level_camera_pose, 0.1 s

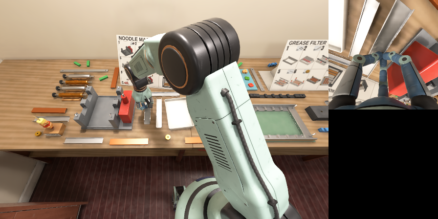R -108 616 415, 0 100 0, -100 0 -2, 0, tips 0 -10 145, 6 3 144, -5 3 145. Base. Head 0 57. Camera 696, 0 84 54, 100 0 0
R473654354500600500400500498000t500500500i500500500m500500500 B500500500 E500500

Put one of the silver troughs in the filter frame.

R476652353500600500400500503000t500509495i489494493m511494493
